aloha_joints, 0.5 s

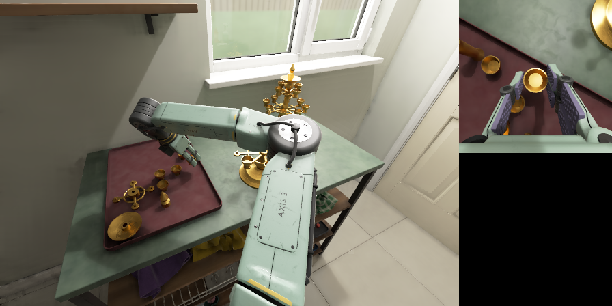R joints 27 106 -89 100 -101 97 108, 784 137 77, 39 -28 -88, -59 -80 0, 36. Torso joints 619. Base. Camera 242 -1 521, 79 -1 -62, -1 -100 0
[0.476, 1.855, -1.562, 1.746, -1.762, 1.687, 1.885, 0.30, 0.619, 0.000, 0.000, 0.000]

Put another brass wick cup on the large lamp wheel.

[0.487, 1.866, -1.550, 1.742, -1.748, 1.701, 1.886, 0.23, 0.619, 0.000, 0.000, 0.000]
